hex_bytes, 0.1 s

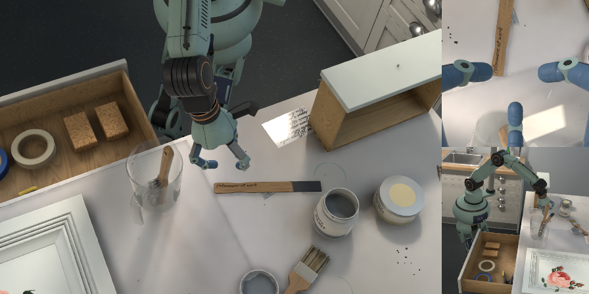R 70 1009 598, 36 92 -14, -27 -4 -96, 52, tips 0 -34 136, 29 17 134, -29 17 135. Camera 1290, 4 85 53, 100 -5 0

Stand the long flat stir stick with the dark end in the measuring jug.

7EC7F38D183E754775B798008187FC7C07DA7E68417E67E5
